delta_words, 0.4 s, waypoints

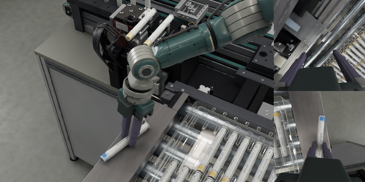R -43 776 526, -18 97 -16, -67 0 74, 18. L 201 626 32, 0 100 0, -23 0 97, 80. Camera 793, -2 75 66, 100 3 0

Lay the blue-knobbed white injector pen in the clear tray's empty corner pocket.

R right 16 up 40 away 3 ccw 2 close 3
